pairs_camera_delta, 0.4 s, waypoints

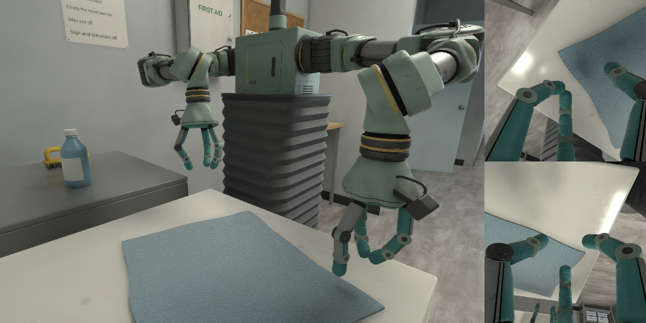R -99 4 669, 6 99 11, 91 -10 39, 52, tips 0 -34 147, 29 17 146, -29 17 146. L 190 137 399, -1 97 26, -85 12 -50, 38, tips 0 64 147, 8 -4 146, -8 -4 147. Camera 302, 1 -97 -26

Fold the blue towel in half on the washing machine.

R: position x=+99 y=+59 z=-25 rotation rx=-0.6 ry=-1.0 rz=-0.4 grip=+1 thumb thumb_x=+0 thumb_y=+1 thumb_z=-1 index index_x=+0 index_y=+0 index_z=+0 middle middle_x=+0 middle_y=+0 middle_z=+0 | L: position x=+0 y=+12 z=+3 rotation rx=+0.0 ry=+0.6 rz=+0.2 grip=-1 thumb thumb_x=+0 thumb_y=+0 thumb_z=+0 index index_x=-1 index_y=+1 index_z=+0 middle middle_x=+0 middle_y=+0 middle_z=+0
